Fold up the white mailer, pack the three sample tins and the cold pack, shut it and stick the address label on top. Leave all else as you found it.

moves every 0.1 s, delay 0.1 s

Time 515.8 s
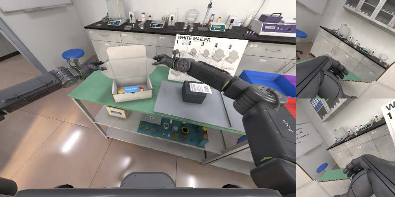C548 R507576389405530512513500599048t513509604i518569605m503570605r490570602l477572592e588564298 L435576375583531546548501412048t512491605i518430605m503430605r490430602l477428592e378558266 E500548

hold
hold
hold
R499499498
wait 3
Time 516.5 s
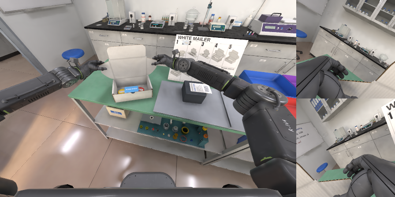C548 R507576388405530512512500599048t513509604i518569605m503570605r490570602l477572592e588563298 L435576375583531546548501412048t512491605i518430605m503430605r490430602l477428592e378558266 E500548

R500500498500501500500t500501500i500499500m500499500l500499500 Lt500499500i500501500m500501500
R500502498499502500500t500505500i500495500m500495500r500495500l500495500 L501500499499499500500t500495500i500505500m500505500r500505500l500504500
R500504497t500508500i500492500m500492500r500492500l500492500 L501502499499498500500t500492500i500508500m500508500r500508500l500507500
R499505497499503499500i500495500m500495500r500490500l500495500 L501503499499497500500t500499500i500501500m500502500r500506500
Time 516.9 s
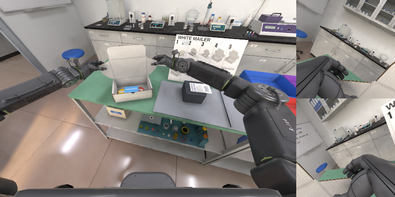C548 R507576388406530513514500599043t513511604i518567605m503567605r490568602l477568592e588563298 L435576375583531546549500413043t512488605i518433605m503433605r490432602l477430592e378558266 E500548

R499505497i500496500m500495500r500495500l500495500 L501503499500497500500t501491499i500504500m500502500r500506500l500506500
R499503497500502500500t500503500i500496500m500495500r500496500l500496500 Lt500499500m500502500r500502500l500501500
Rt500503500m500496500 Lt500496500i500505500m500505500r500503500l500504500
Rt500504499i500499500m500499499 Li500501500m500501500
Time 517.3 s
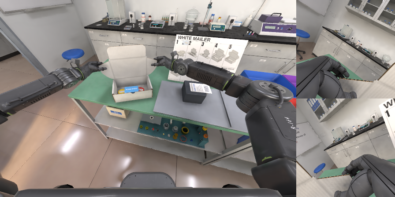C548 R506578388406531515516501599030t513517604i518560605m503560605r490560602l477562592e588560298 L435577375582531548551500414032t513483604i518438605m503437605r490439602l477436592e378560266 E500548

Rt501512498i500495499m500497499r500495500l500495500 Lt501489498i500506499m500503499r500505500l500505500
Rt500503500i500496500m500495500 Lt500499500i500502500m500502500r500502500l500501500
Rt500502501m500496501r500495500l500495500 Lt500497500i500505500m500505500r500505500l500505500
Rt499500501i500498501m500496500r500495500l500495500 Lt499499501i500504501r500505500
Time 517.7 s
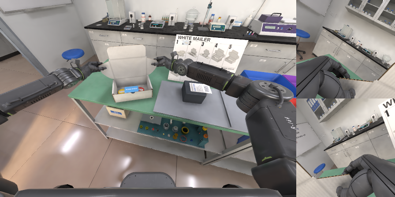C548 R506578388406531515516501599019t513524604i518556605m503556605r490555602l477557592e588560298 L435577375582531549551500414024t513478604i518442605m503440605r490443602l477440592e378561266 E500548

Rt500503501i500497501m500495500r500495500l500495500 Li500505500m500505500l500505500
Rt500504500i500496500m500495500r500495500l500495500 Lt500496500i500506500m500505500r500505500l500505500
Rt500505500i500494500m500495500r500495500l500495500 Lt500495500i500506500m500505500r500505500l500506500
Rt500505500i500494500m500495500r500495500l500501500 Li500506500m500505500r500505500l500506500
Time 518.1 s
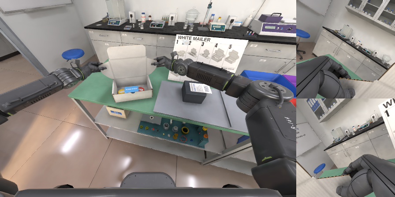C548 R506578388406531515516501599011t513527605i518551605m503550605r490549602l476551592e588560298 L435577375582531549551500414013t513474605i518449606m503447605r490450602l477448592e378561266 E500548

Rt500505500i500494500m500495500r500495500l500502500 Lt500495500i500506500m500505500r500505500l500506500
Rt500500499i500494500m500495500r500495500 Lt500501500i500506500m500505500r500505500l500502500
Rt500502500i500494500r500499499l500499500 Lt500501500i500505500m500505500r500505500l500500499
R499500498500502499500t501513495i500494497m500498498r500497498 L501500499500498500500i500504499m500505500
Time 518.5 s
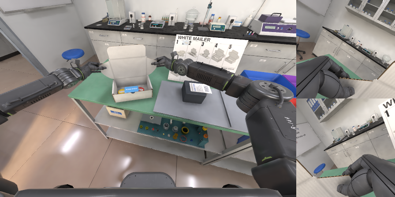C548 R506578388406531515516501599004t513529605i518545606m503545606r490546603l476553592e588560298 L435577375582531549551500414007t512473605i518455606m503452605r490455602l477451592e378561266 E500548

R499500497500504500500t502524490i499490494m500496497r500496498l501498500e500505499 L501500499500496500500t500497499r500503500l500501500
R498500496500507500500t504530485i499489493m501494496l501498499 L501500498500493500500t501485495i499507497m500502498r500502499l500501500
R499500496500510500500t504527487m501493496r501495498 L502500497500490500500t503475490i499512495m500503497r500504498
R500500497500512500500i499487494m501492496r501494497 L502499497500488500500t504471487i499515493m500505497r501506497l500502499
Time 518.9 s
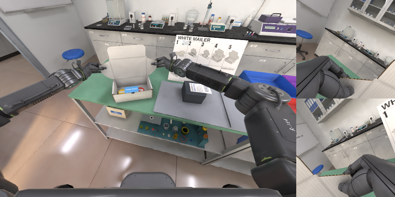C548 R506579388407532521522500597000t513533604i518543604m504545605r489546603l477550591e589565297 L435577375578531554557500418000t513470604i516459605m503457604r489456603l477451592e379564266 E500548

R501500497500513500500t503525488r501493497l499500500 L501499497500488500500
R501500498500513501500i499486493r501494497 L501499498500488500500i501516492
R501500497500513501500 L501499497500487500500r501505498
R501500497500514501500e492520498 L502499497500486500500
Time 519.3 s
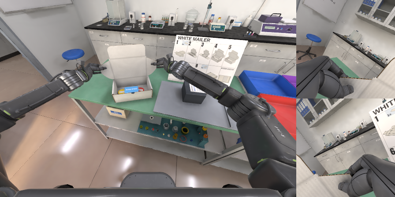C548 R506578388411531534536500593000t513533604i515543604m504544605r489546602l476551591e587575296 L435577375570532564567500426000t513470604i517460605m503458604r490457602l477452591e379567266 E500548

R501500495500516500500 L502499496500485500500
R501501494500517500500 L502499496500484500500
R501501494500517500500 L503500495500483500500
R501501493499517500500 L503500494500482500500
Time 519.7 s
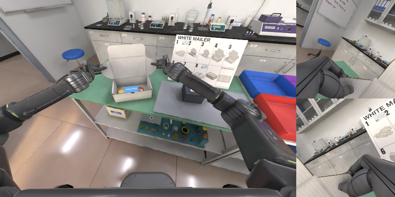C548 R506578387419531549552500586000t513533604i514543604m504544605r489546602l476551592e584581295 L435577374558532575579500439000t513470604i517460605m503458604r490457602l477452591e381570269 E500548

R501501492499518500500 L503500494501482500500
R500501491499518500500 L504500493501482500500
R500501490500517500500e484509503 L505500492500483500500
R500501490500515500500 L505500492500485500500
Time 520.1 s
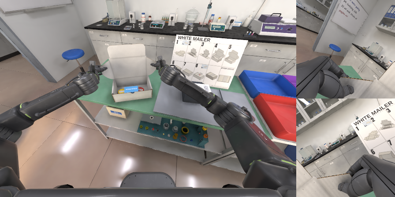C548 R505578384429531564567500574000t512532604i514543604m504544605r489546602l476552592e579585296 L436577372543531585589500455000t513471604i517460605m503458604r490457603l477452591e385573273 E500548

R500501491499512500500 L504500493500488500500t503472486i499514493m501503498
R500501494499508500500 L502500495500492500500
R501501496
hold
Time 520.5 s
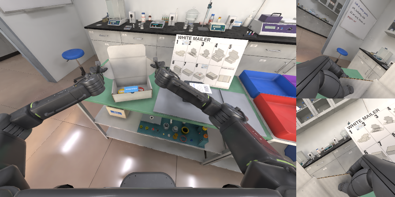C548 R505578383436530571574500567000t512532604i514542604m504544605r489546602l476552592e576586296 L437577371534531589593500464000t512470604i517460605m504458604r490457603l477452591e388575276 E500548

hold
hold
Rt503524489i502489495m499494497l500497500 Lt503474489i499513494m500502499
Rt503522490i502490495r501494498 Lt503476490i499512495l500501500e502506500
Rt502521491i502491496m500495497r501495498 Lt503477490i499511495m500501499r500504498e504512499
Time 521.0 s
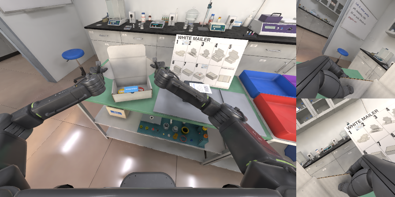C548 R505578382437530571575500567000t512532604i516543604m503544605r489547602l476552592e576587296 L437577371534531589594500465000t512471604i518460605m504458604r490457603l477452591e388575276 E500548

Rt502520491i501493496m501496497l501496499 L500500498t503477490i499510495e506515499
R501500498499501500500t502519492i500494498r501494497 L501500497t503478491i498509496
R501500497499502500500i499495498 L507498496500499501500e514525502
R500500495499503500500t502519492i499496498 L509498495500498501500i501510495m500500501e528549500
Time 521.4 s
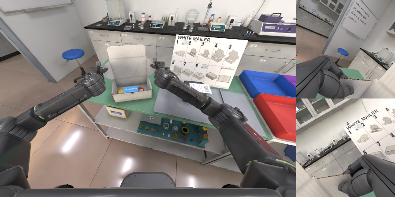C548 R505578382437530571575500566000t512532604i518543604m504544605r490547602l476552592e576587296 L437577370533531589594500465000t512471604i514461604m504458603r489457602l477452591e389579275 E500548

R499500494499504500500t502518493i500495498 L514495495501498501500t503479492e553577498
R498500494499504500500i500494497r500495498 L511496495501497500500t503480492m500501500e583594492
R497500494t502516493m500495498l500498500 L502503493500494500500i499510496m500501499r500502499e590585487
R495500493499503500500 L498508492499493500500e573558487
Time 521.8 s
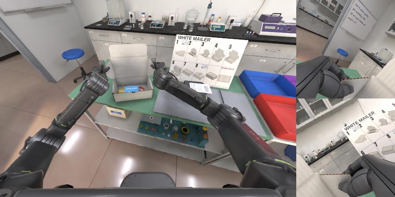C548 R505578381440531574578500563000t513534604i518544605m504545605r489546602l477549591e574587296 L441575368532531590594500467000t513470604i518460605m503458604r489458602l477452591e411606274 E500548

R493500492 L501508493e547531492
R492500492 L507503495500496500500e531515498
R492500493500501500500 L510500496t502482493r501503499e524509500
R492499494 L512500497
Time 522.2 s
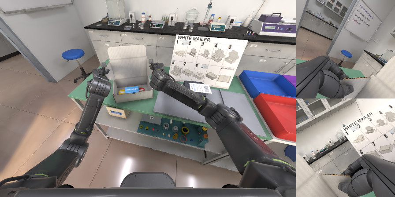C548 R503578379442532575579500561000t513534604i518544604m504545605r489546602l476549592e573588297 L441577367527532591596500472000t513469604i517459605m503457604r489457602l477452591e422614272 E500548

R491499495500501501500 L512500497e520507501
R490499495 L512499498t501484493i499513494
R490500496 L513499499e521506501
R490499496 L513498501i499511495
